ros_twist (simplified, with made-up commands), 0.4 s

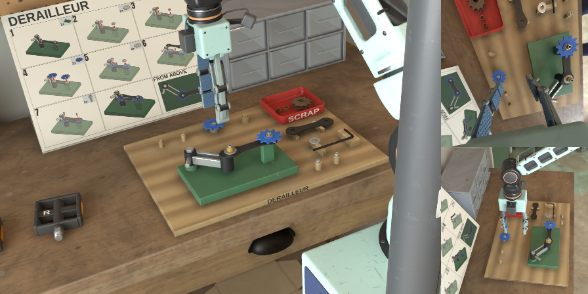R 575 89 981, -1 0 -100, -100 0 1, 62. Base. Camera -425 452 1555, 79 -29 -53, -40 -91 -9

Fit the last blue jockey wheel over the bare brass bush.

twist: {linear: {x: 0.106, y: -0.023, z: -0.079}, angular: {x: 0.00, y: 0.00, z: 0.00}}
gripper: {position: 0.062}
cmd_vel: {linear: {x: 0.000, y: 0.000}, angular: {z: 0.000}}
